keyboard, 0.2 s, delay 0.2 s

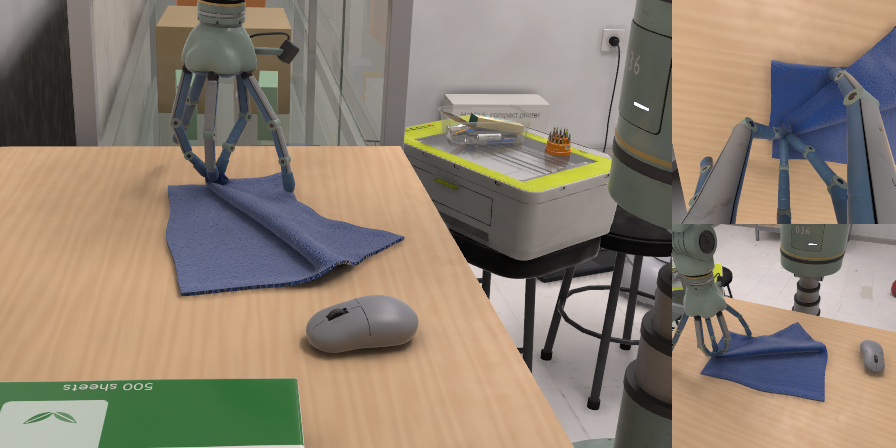R -145 437 1231, -5 100 0, -64 -3 -76, 3, tips 0 -6 192, 103 -33 189, 5 7 192, -5 7 191, -115 -37 184. Camera 470, 1 38 92, 100 -4 0

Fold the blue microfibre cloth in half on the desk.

> x1 little -2 -1 0
